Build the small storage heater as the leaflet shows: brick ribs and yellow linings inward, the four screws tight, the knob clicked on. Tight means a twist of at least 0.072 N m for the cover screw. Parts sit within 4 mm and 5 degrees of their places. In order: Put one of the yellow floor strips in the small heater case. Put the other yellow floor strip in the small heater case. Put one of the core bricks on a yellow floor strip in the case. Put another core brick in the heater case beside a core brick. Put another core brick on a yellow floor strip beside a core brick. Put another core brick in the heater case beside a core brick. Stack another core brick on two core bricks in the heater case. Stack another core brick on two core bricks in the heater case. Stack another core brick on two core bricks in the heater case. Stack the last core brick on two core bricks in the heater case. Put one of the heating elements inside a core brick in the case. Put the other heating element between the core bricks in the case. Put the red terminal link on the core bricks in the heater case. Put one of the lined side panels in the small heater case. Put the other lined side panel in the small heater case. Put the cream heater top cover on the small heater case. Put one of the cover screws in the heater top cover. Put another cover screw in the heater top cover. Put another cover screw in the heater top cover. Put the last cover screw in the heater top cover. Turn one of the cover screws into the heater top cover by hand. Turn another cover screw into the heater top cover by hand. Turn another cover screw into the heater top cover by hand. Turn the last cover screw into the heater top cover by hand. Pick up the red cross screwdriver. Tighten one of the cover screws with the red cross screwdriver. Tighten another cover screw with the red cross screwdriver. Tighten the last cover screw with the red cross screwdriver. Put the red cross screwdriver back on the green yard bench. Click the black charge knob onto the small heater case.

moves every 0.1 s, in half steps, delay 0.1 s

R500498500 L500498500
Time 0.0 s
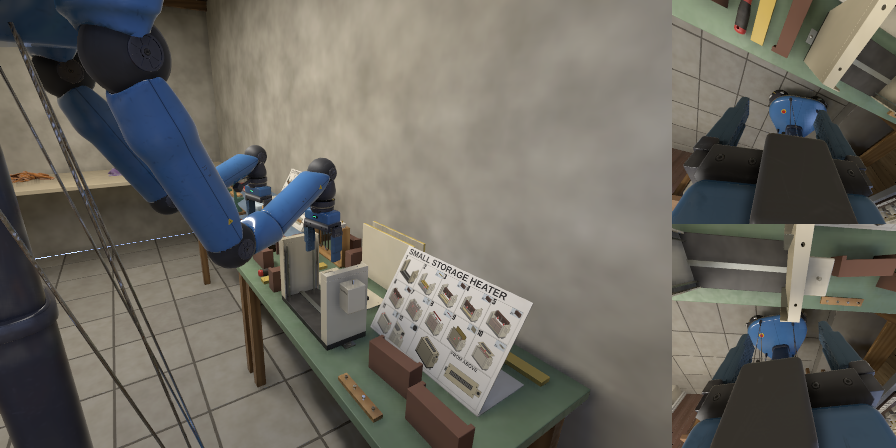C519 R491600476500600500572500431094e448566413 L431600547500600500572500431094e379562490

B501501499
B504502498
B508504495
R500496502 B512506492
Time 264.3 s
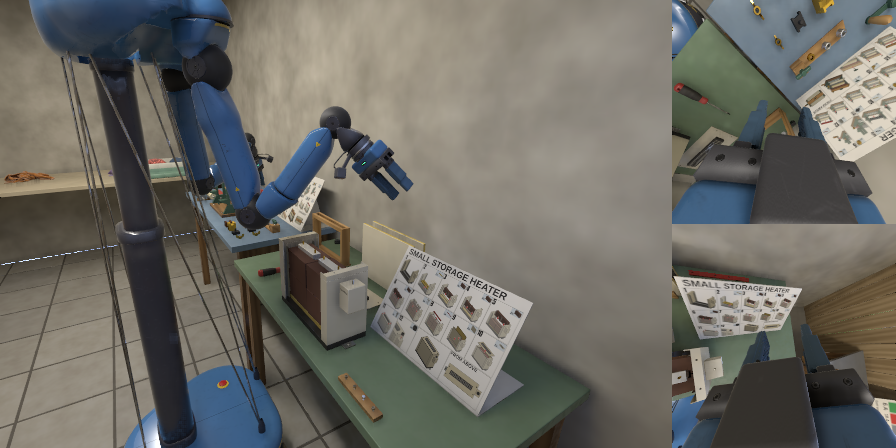C519 R542550460571569489545443432047e446568473 L407595659513596527526471592046e370570576

B515460501
B518452500
B520446500
B521443501
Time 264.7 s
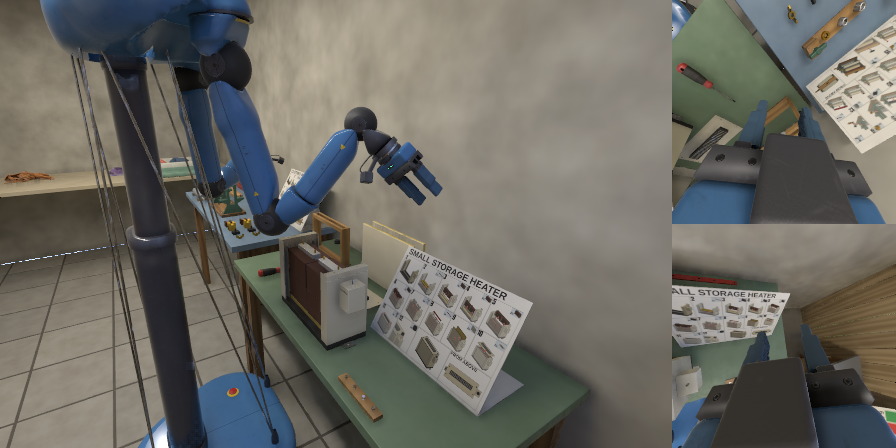C519 R559551447571570490546443432047e460568463 L423594647512596527526471592046e385570565

B522440501
B522440501
B521442501
B520446501
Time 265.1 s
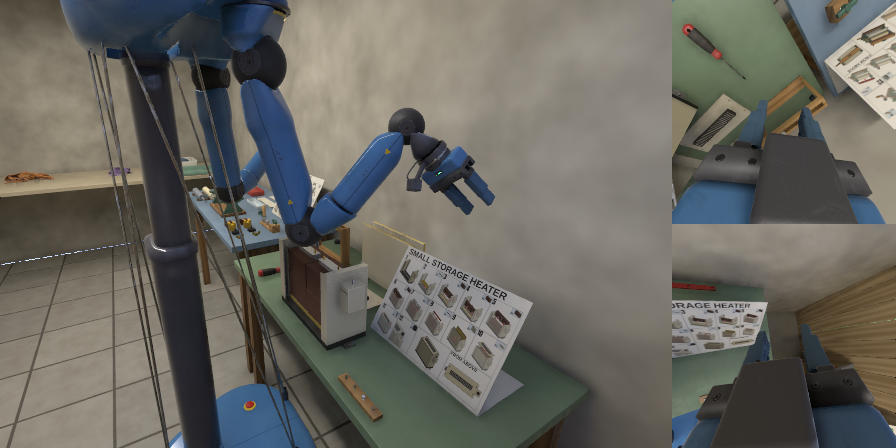C519 R582551430571570490546443432047e483568446 L445594629512596527526471592046e407570548

B518452501
B515459501
B512468500
B508479500
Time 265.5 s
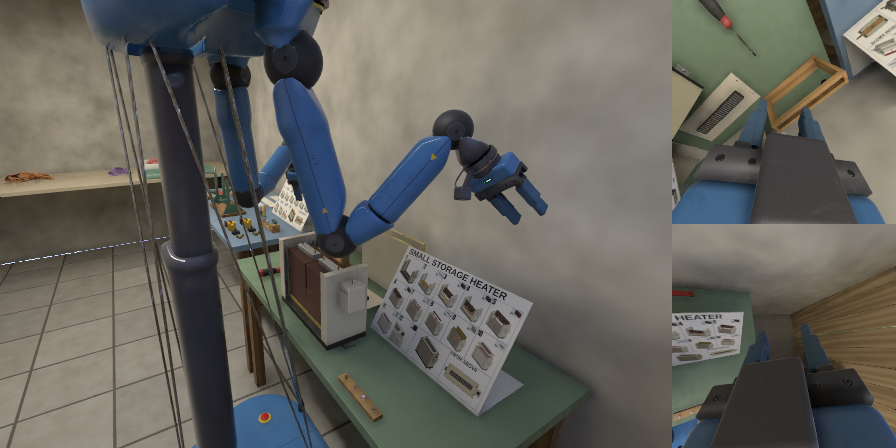C519 R599552418571570490546444432047e501567432 L461594617512595527526471592046e425570534

B504490500
hold
hold
hold
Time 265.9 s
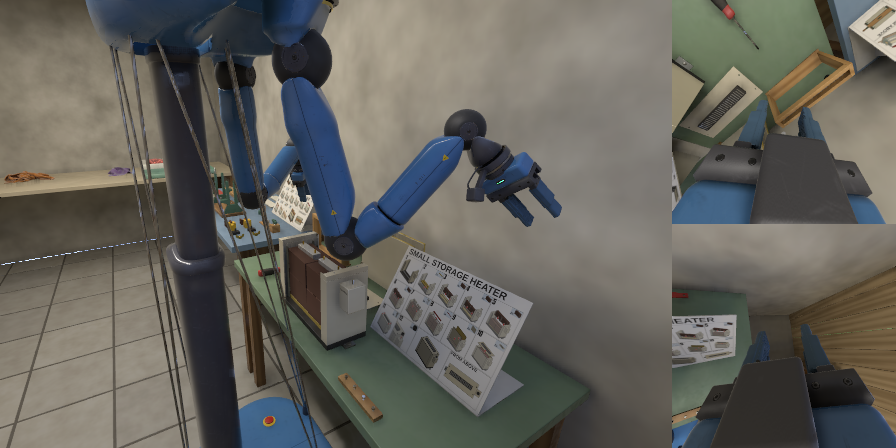C519 R603552414571570490546444432047e506567428 L466594613512595527526471592046e430570530

hold
hold
hold
hold
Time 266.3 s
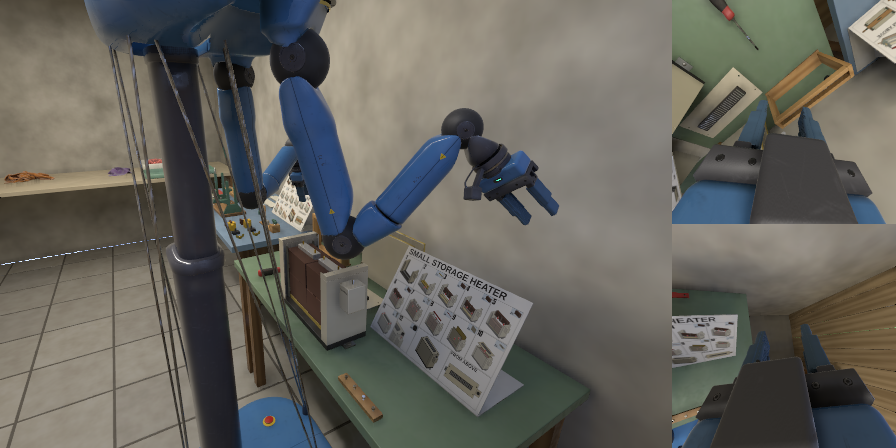C519 R603551415571570490546443432047e506568428 L465594614512596527526471592046e430570531

hold
hold
R498508513495496505500 L498498500
R503526526490490512500 L500498500
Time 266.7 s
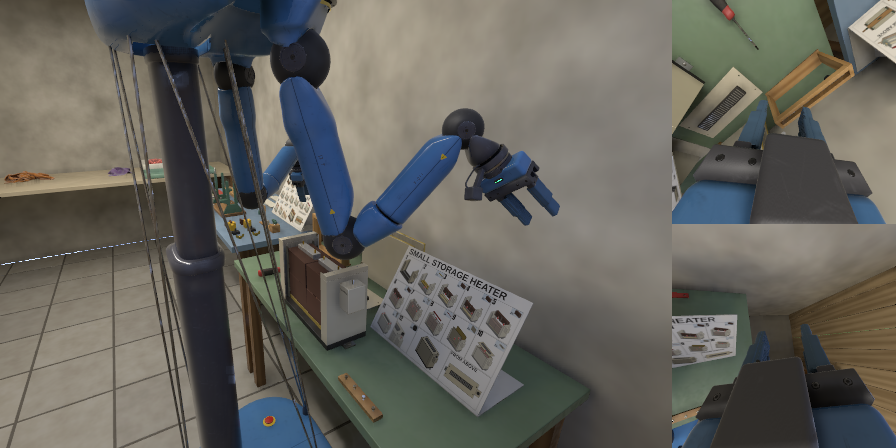C519 R603551415571570490547443432047e506568428 L465594614512596527526471592046e430570530

R503546546484482521500
R500560563475474529500
R494566574470470534500
R487566580468466537500
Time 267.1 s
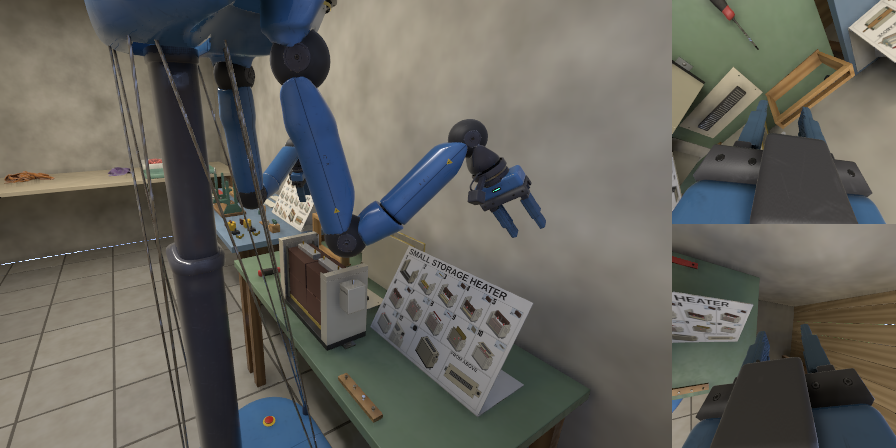C519 R603561425561579489563444446047e507567431 L465595614512596527526471592046e430570530

R477564580468464537500
R470560579466464535500
R468556575464462535500
R468556575462462536500
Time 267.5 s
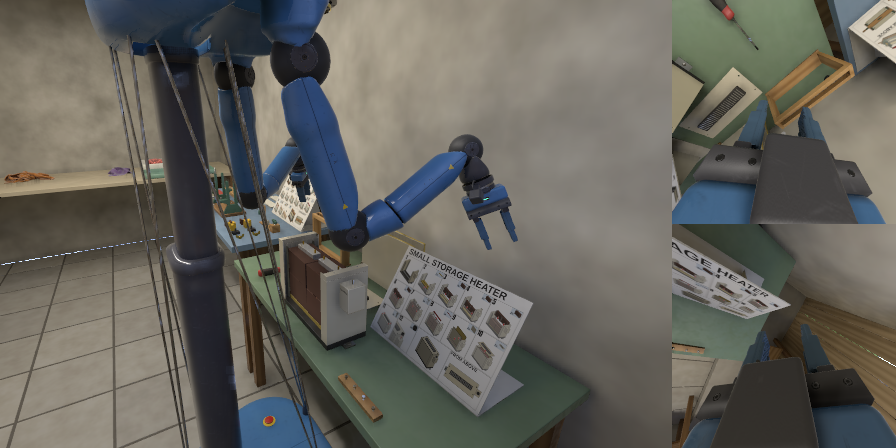C519 R598579445539590479590458485047e509567437 L465595614512596527526471592046e430570530

R476556574462462536500
R483556572462464538503
R489558571462466538500
R495558568462466538500
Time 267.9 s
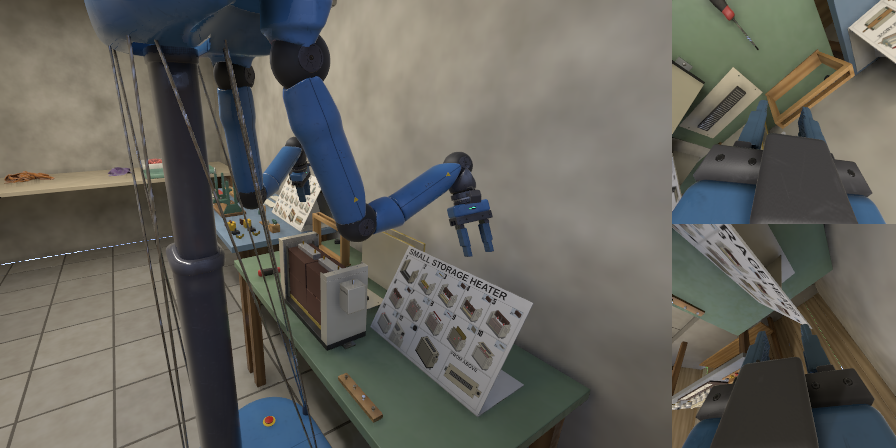C519 R593592461521590461597487520047e513564446 L465595614512595527526471592046e430570530

R498550562462470538495
R498544555464472535494
R493534550466472533500
R486524543466470533504
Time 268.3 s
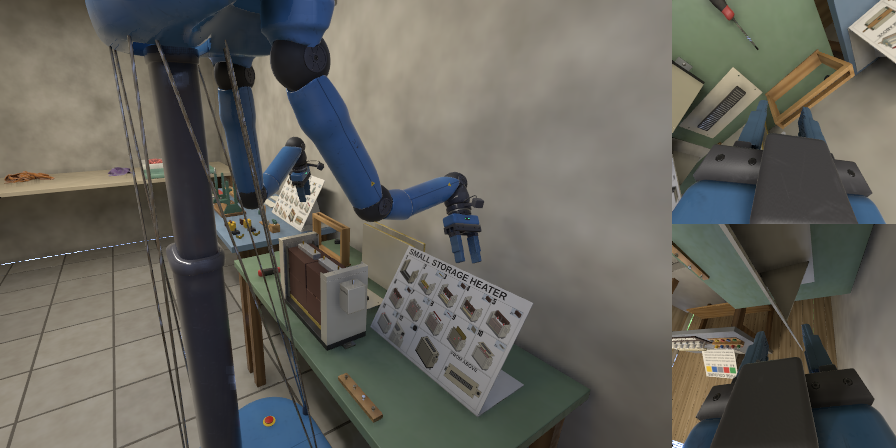C519 R593604474508579439588523541050e523556460 L465595614512596527526471592046e430570530

R482514534469474528500
R482504524478480521500
R486498513486488513500
hold
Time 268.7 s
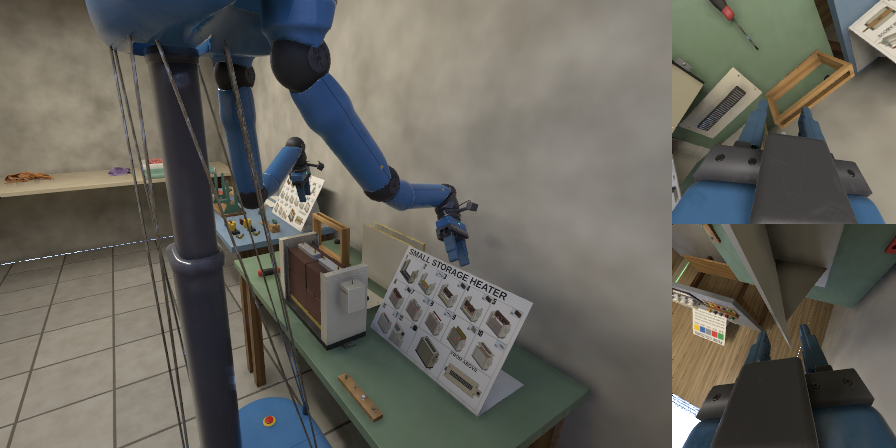C519 R589607481506565425573548548044e529547472 L465595614512596527526471592046e430570530

hold
hold
hold
hold
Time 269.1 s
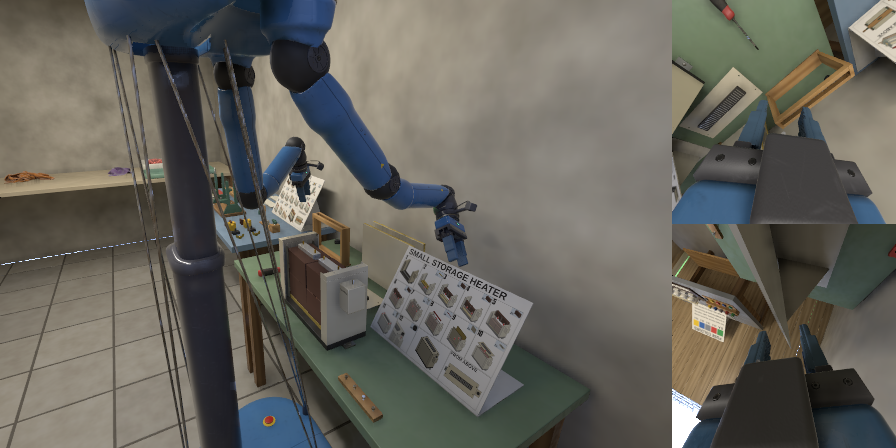C519 R589607481506565424572550548044e529546474 L465595614512596527526471592046e430570530

hold
hold
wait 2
R500496500
R500498498500500500494
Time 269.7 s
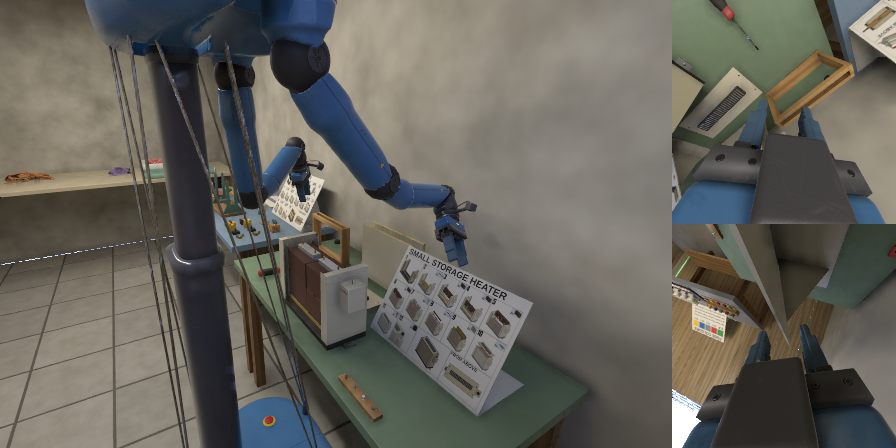C519 R589607481506565424573550548044e529546474 L465595614512596527526471592046e430570530

R500504492
R499514482500500500486
R499522472
R500524467500500500481
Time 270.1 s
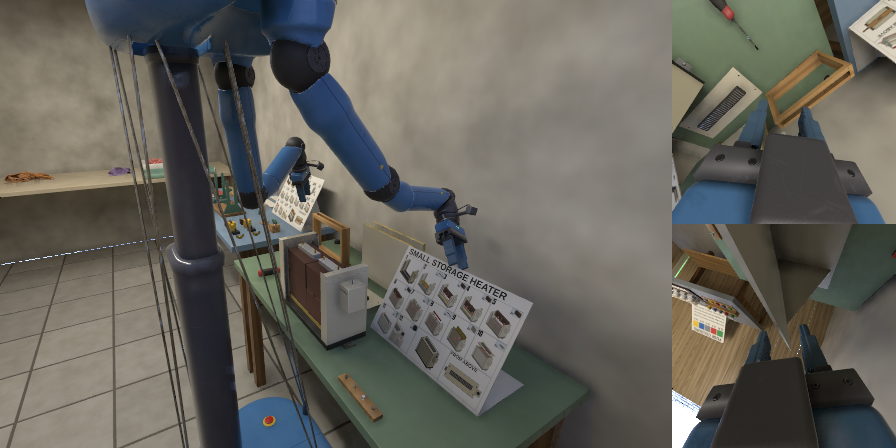C519 R589609479506565424573550548043e529547473 L465595614512596527526471592046e430570530

R498522470
R500518478
R500508488
hold
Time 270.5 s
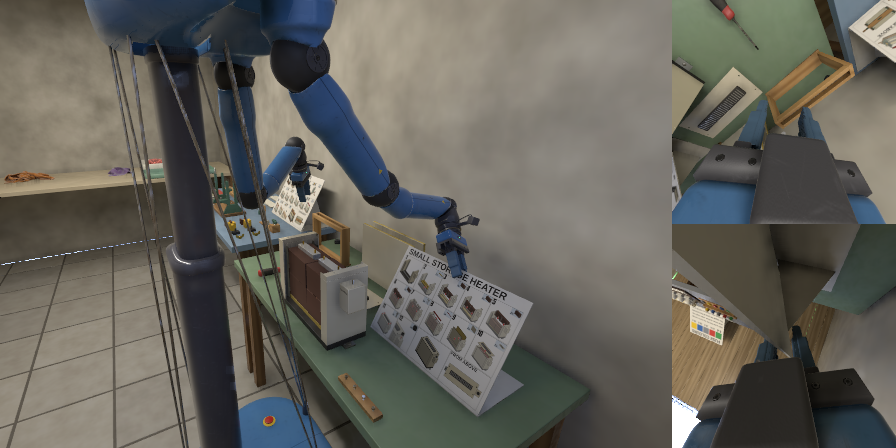C519 R589616473506565424573550548024e528549469 L465595614512596527526471592046e430570530

hold
R498494500500500500476
hold
R500496500
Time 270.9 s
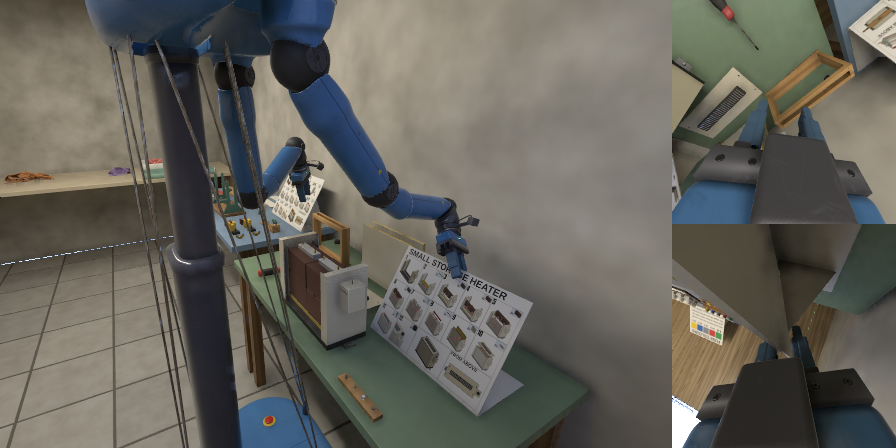C519 R588616473506565424573550548024e528550469 L465595614512596527526471592046e430570530

hold
hold
hold
hold
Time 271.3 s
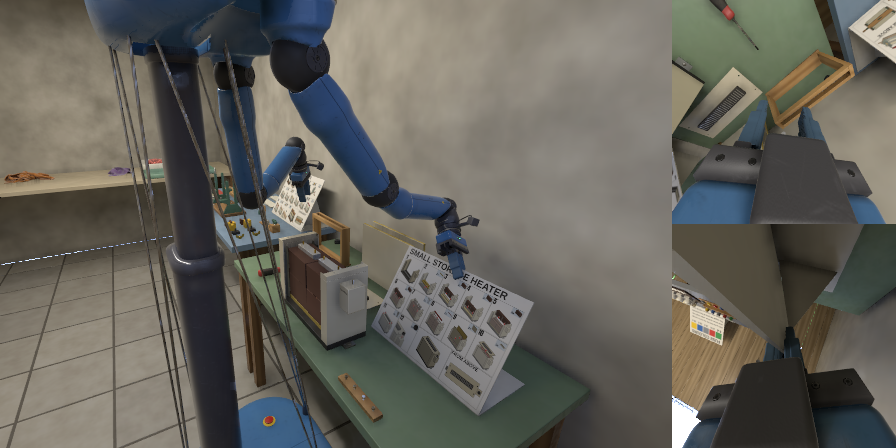C519 R588616473506565424573550548007e528549469 L465595614512596527526471592046e430570530

hold
hold
hold
R502496498
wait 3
R505488493
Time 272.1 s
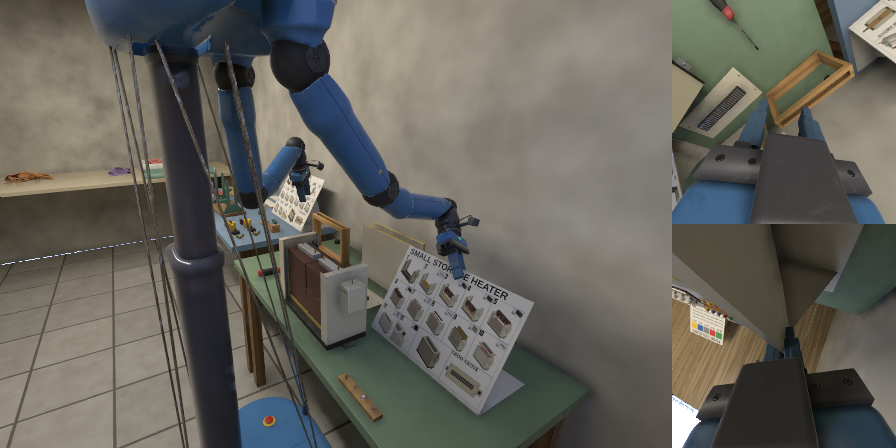C519 R589616473505564424573550547007e528549469 L465595614512596527526471592046e430570530

R511482484
R522484467
R530488455
R535492448498500502500
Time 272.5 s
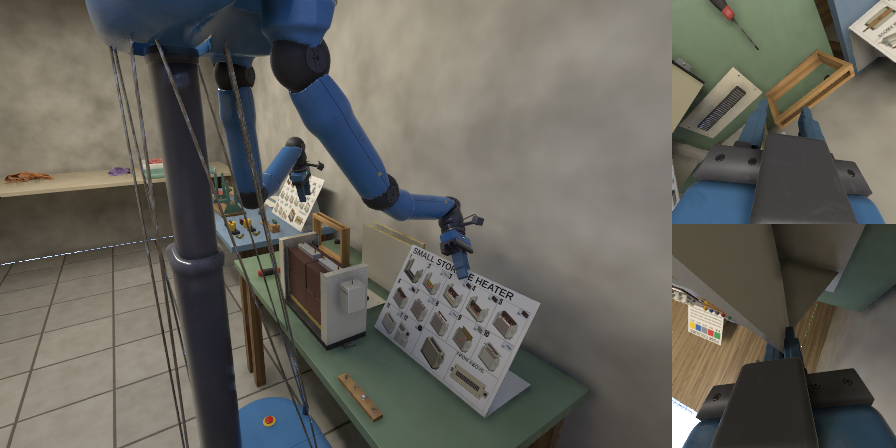C519 R591614469506565424573549548007e528551466 L465595614512596527526471592046e430570530

R537494448
R537492448498500500500
R535494450
R535494450
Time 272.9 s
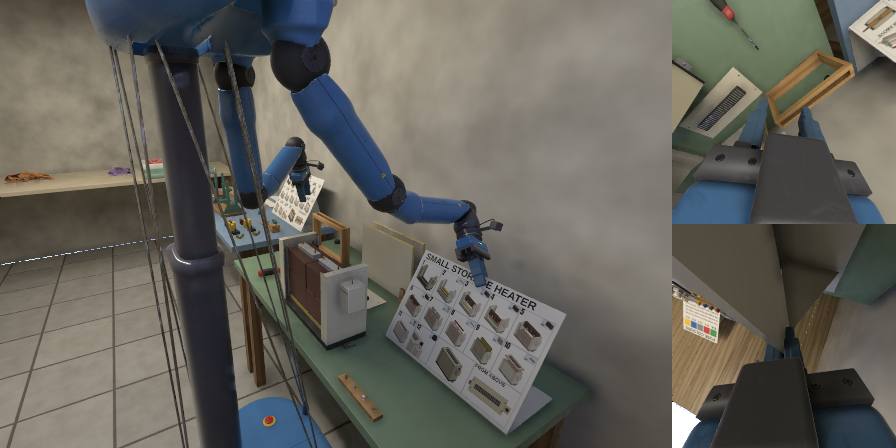C519 R600614457506564424572550548007e532551461 L465595614512596527526471592046e430570530

R535492448
R535494450
R532496457
R519500474
